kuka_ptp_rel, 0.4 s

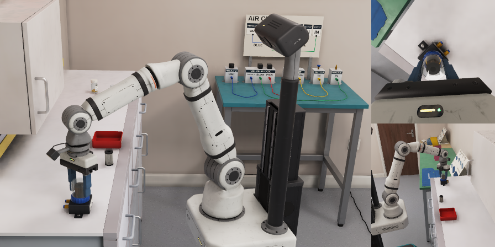R joints -14 17 95 0 67 154, 556 122 65, 0 1 -100, 64 -77 0, 48. Torso joints 455. Camera 611 1516 825, -24 -90 -37, -97 25 3

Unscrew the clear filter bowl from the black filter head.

PTP_REL {A1 0.04, A2 -0.06, A3 -0.11, A4 0.01, A5 0.17, A6 -47.20}
GRIP(37.0)
